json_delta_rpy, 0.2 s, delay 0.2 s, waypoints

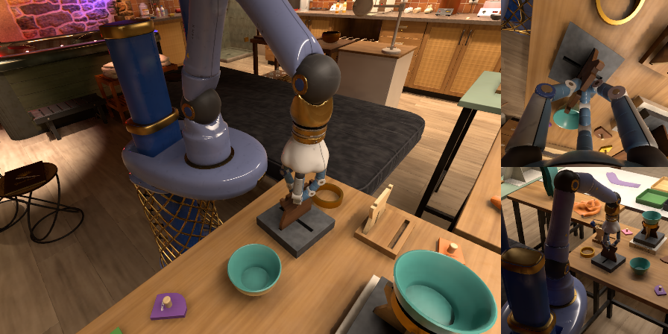R 410 -127 104, -5 2 -100, 94 -35 -5, 2, tips 0 -13 146, 5 4 145, -6 4 145. Base. Camera 544 -535 488, -43 69 -59, 87 50 -5

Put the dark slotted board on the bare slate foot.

{"arm": {"position": {"x": -0.6, "y": 1.0, "z": 0.2}, "rotation": {"roll": 0.0, "pitch": 0.0, "yaw": -0.1}, "grip": 0.02, "thumb": {"thumb_x": 0.0, "thumb_y": 15.5, "thumb_z": -8.4}, "index": {"index_x": -16.9, "index_y": -10.8, "index_z": -12.8}, "middle": {"middle_x": 16.0, "middle_y": -10.2, "middle_z": -11.3}}, "base": {"forward": 0.3, "left": -0.2, "turn_left": 0.0}}
